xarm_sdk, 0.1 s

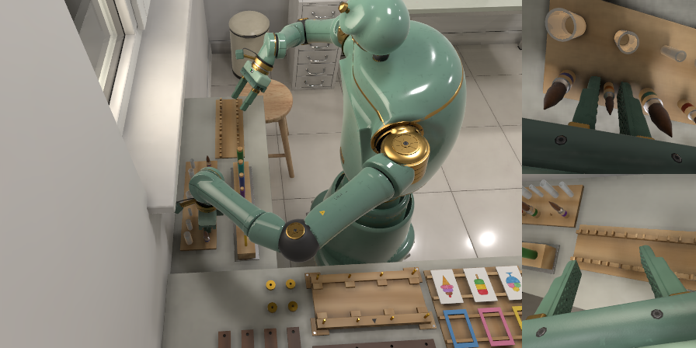R 481 -184 876, 57 34 -75, 34 -92 -16, 66. L 597 208 763, 10 0 -99, 1 -100 0, 21. Base. Camera 483 788 1809, -4 -58 -81, -100 7 0
right.set_servo_cartesian([480.6, -183.7, 876.3, -167.6, -40.1, 12.3])
right.set_gripper_position(514)
left.set_servo_cartesian([597.4, 208.0, 762.5, -180.0, -5.9, 0.4])
left.set_gripper_position(160)
base.move(0.0, 0.0, 0.0)

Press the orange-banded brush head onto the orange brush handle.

right.set_servo_cartesian([480.6, -183.7, 876.1, -167.6, -40.0, 12.3])
left.set_servo_cartesian([597.9, 208.9, 762.7, -180.0, -6.3, 0.4])
left.set_gripper_position(0)
base.move(0.0, 0.1, 0.0)
